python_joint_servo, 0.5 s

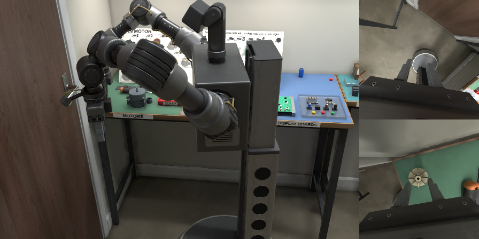R joints -58 140 27 89 -46 21 146, 568 -456 50, 7 -1 -100, -18 -98 0, 44. L joints 150 35 -125 117 -73 44 -10, 428 280 303, 0 0 -100, 13 -99 0, 39. Torso joints 656. Base. Camera 165 1321 962, 2 -86 -51, -100 1 -4
right.servo_j([-1.017, 2.447, 0.468, 1.556, -0.804, 0.366, 2.555])
right.gripper.move(0.044)
left.servo_j([2.622, 0.615, -2.180, 2.037, -1.279, 0.764, -0.171])
left.gripper.move(0.039)
torso.move(0.656)
base.move(0.000, 0.000, 0.000)

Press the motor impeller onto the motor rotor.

right.servo_j([-1.017, 2.447, 0.469, 1.557, -0.804, 0.365, 2.556])
right.gripper.move(0.078)
